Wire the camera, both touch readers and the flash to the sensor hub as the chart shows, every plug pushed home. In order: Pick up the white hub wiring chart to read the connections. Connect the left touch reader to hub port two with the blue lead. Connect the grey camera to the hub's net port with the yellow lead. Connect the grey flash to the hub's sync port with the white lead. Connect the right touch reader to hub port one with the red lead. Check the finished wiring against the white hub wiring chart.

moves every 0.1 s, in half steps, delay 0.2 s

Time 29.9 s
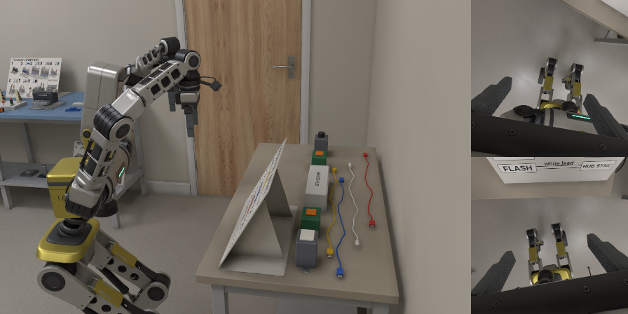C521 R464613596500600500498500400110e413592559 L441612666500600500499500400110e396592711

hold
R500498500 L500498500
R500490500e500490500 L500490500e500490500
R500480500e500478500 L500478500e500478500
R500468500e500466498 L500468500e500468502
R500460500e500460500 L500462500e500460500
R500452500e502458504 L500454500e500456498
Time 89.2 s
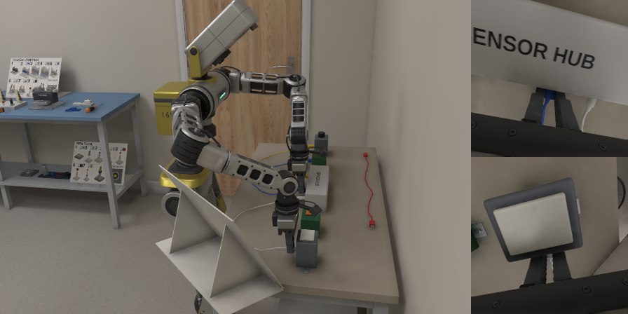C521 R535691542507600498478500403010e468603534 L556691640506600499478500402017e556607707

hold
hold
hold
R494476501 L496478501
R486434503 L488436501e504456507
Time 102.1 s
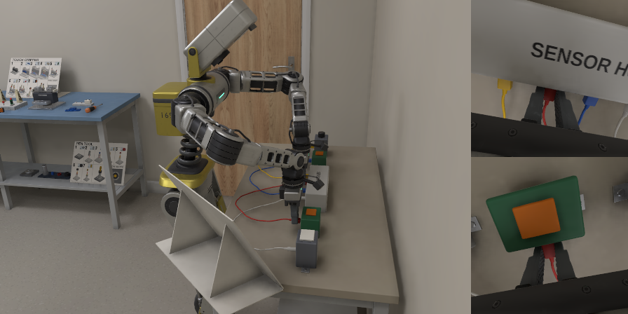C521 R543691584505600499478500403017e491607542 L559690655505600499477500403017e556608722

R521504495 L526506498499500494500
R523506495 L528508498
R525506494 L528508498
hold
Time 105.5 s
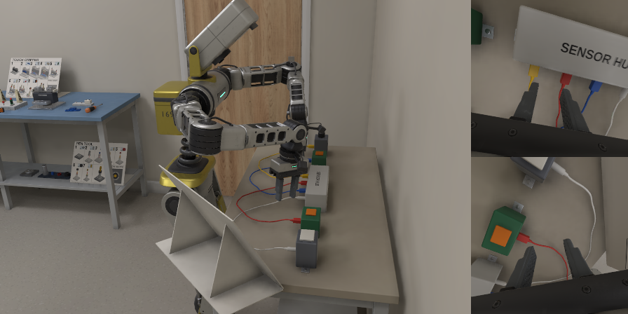C521 R532660571487599502408488462060e477598536 L559676665507600498482500402034e555599734

R479450470508574510500 L503490522
R479450468510572508500 L503492522500498500500
R479452468512572508500 L503492524500496500500
R481452467512572508500 L504492526
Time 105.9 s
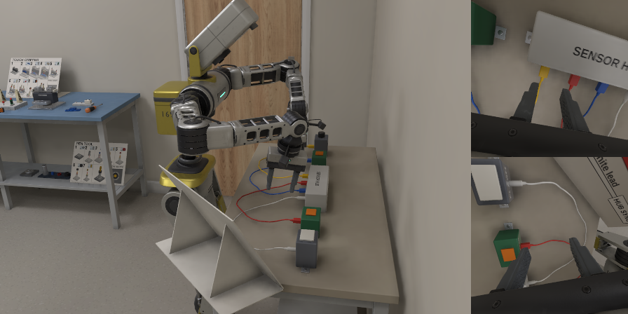C521 R528650565484597517403481514060e468597535 L560674669507600498484500401034e554598739

R481454467513572505500 L503490524500496500500
R482454465513574503500 L503490524
R482454463513574501500 L506490525500496500500
R483456461514572499500 L506492525
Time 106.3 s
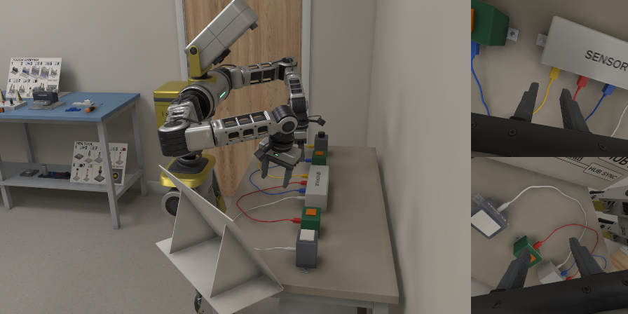C521 R524640557494594533424474560060e456598534 L561672675507600499487499401034e552597744

R483460459514572497500 L504492528502496502500
R482462455514572497500e437522512 L504490528502496502500
R481466451513572495500e439528513 L504490528500496500500e488490527
R481468449511574494500e442532517 L506488527500496500500
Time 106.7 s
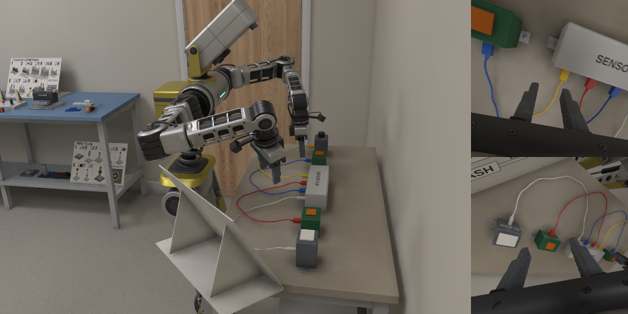C521 R520631548516590540464468588060e443601535 L562670680507600500489500401034e549596750

R480474447510574492500 L504488528500496500500
R479482443510572490500 L505490530500496500500
R478486439508572488500 L505490532500496500500
R476492438506572489500 L506490529500496500500
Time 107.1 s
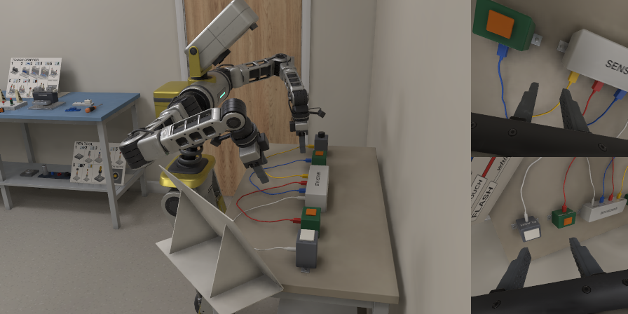C521 R516625537542585532512460591060e430608540 L563668686507600499492500400034e546594755

R474496436503574487500 L506490529500496500500
R473498432503574487500e450530534 L506488529500496500500
R470498431501572487500e458530532 L505488530500496500500
R470498431499572486500e462520531 L504488528502496500500
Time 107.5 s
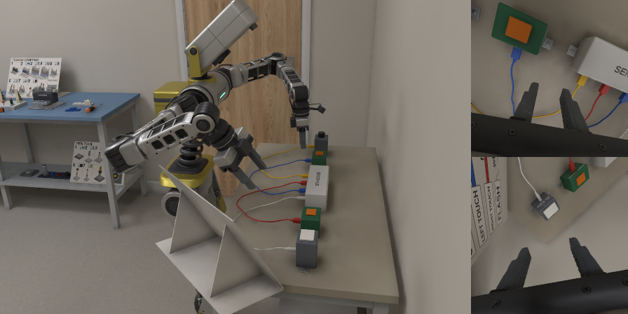C521 R510624523560580506553454571060e419613546 L564665693507600499495499400034e542594761

R476498448497558488500e474508522 L503492522502496500500
R489498476499528494500
L501500504
hold
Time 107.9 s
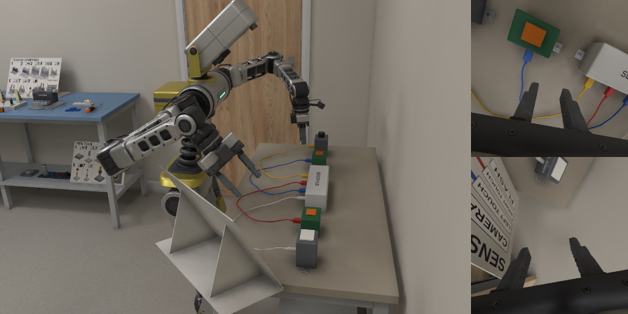C521 R505623513564575481573450546060e413616551 L565664697507600500498500400034e539594764

hold
R500500500 B496500500
B484500500
B468500500
B454500500
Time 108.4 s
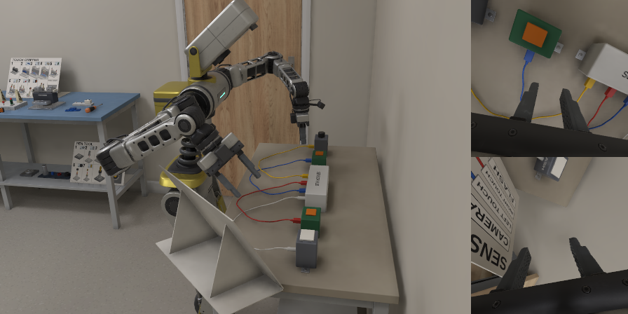C521 R505623513563575481573450547060e411616551 L564664698507600500498500400034e537594765

B447500500
B446500500
B451500500
B462500500
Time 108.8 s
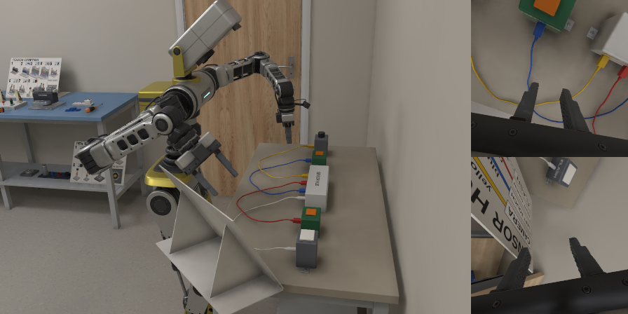C521 R485623517564575481573450547060e390616556 L545663702507600500498500400034e516594770

B478500500
hold
hold
hold
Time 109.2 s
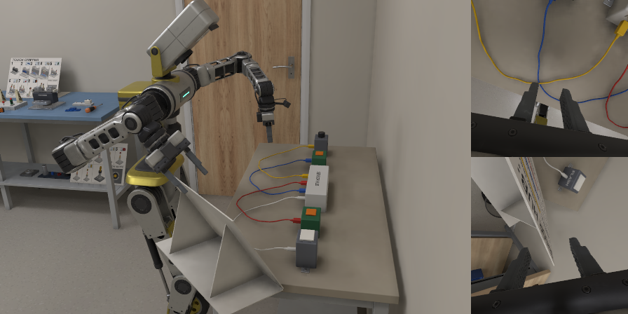C521 R471623520564575481573450547060e379616559 L530663705508600500498500400034e505594772

hold
hold
hold
hold
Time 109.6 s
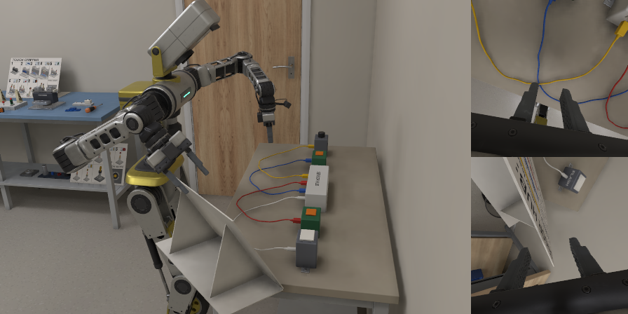C521 R472623520564575481573450547060e380616558 L532663705507600500498500400034e506594772

R508528500
R518556500500502500500
R524562497
R525552494e505502497
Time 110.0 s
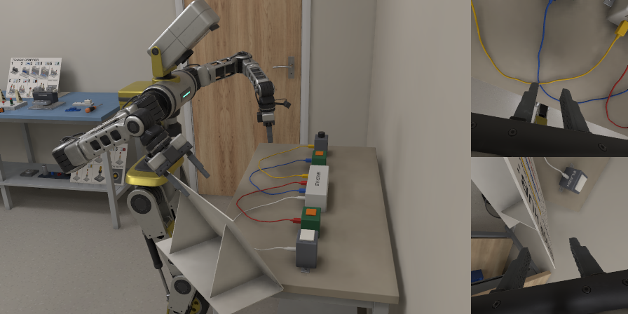C521 R474629520563575481573450546060e379616559 L531663705507600500498500400034e506594772

R527548494e512502491
R525542492e512500491
R515526495
R506508499500500500500
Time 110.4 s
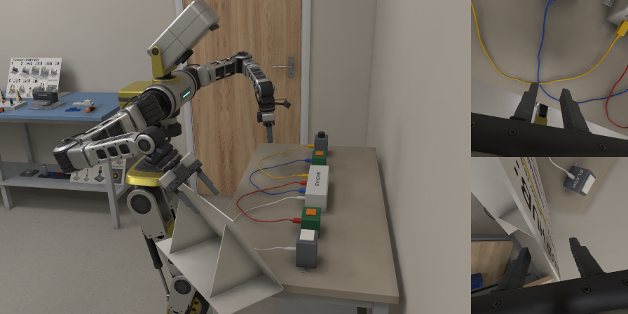C521 R479640519563575481573450546060e381616558 L531664705507600500498500400034e506594772

hold
R500500500500500500460
R500500500500500500460
R500500500500500500460
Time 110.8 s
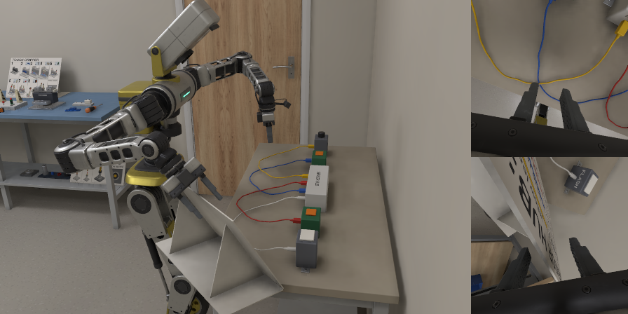C521 R480641518563575481573450546058e381616557 L531664705507600500498500400034e506593772

R500500500500500500474
hold
hold
hold
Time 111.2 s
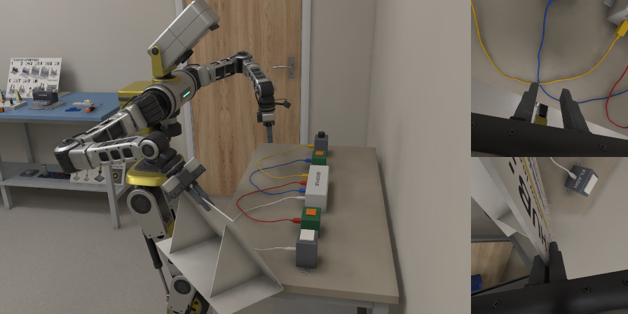C521 R480641518563575481573450546003e381616557 L531663705507600500498500400034e506593772

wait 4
R502500500
hold
hold
hold
R500466500
R502434502500498500500
R506424507500488500500
R508436510500476498500e527496482
R511460514502462498500
